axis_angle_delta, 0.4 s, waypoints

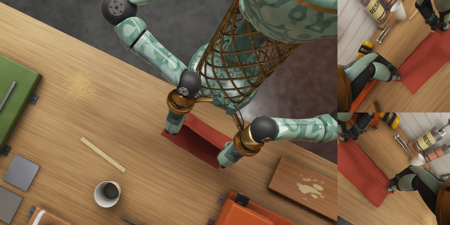R 403 -100 66, -15 0 -99, 99 -3 -15, 0, tips 13 36 106, 20 44 106, 5 43 108. L 420 51 67, -15 2 -99, -98 16 15, 0, tips 12 -33 106, 17 -43 106, 5 -42 107. Camera 478 -83 936, -10 -6 -99, -44 90 -1

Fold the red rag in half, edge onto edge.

right position: 1.5 -0.2 -1.1; rotation: 0.04 1.00 -0.01 3.3; thumb: 0.2 1.8 -0.6; index: -0.3 -1.4 -0.6; middle: -0.1 -0.8 -0.4
left position: 1.4 -0.1 -1.1; rotation: 0.19 0.98 0.03 3.4; thumb: 0.1 -1.8 -0.7; index: -0.1 1.2 -0.5; middle: 0.0 1.0 -0.5
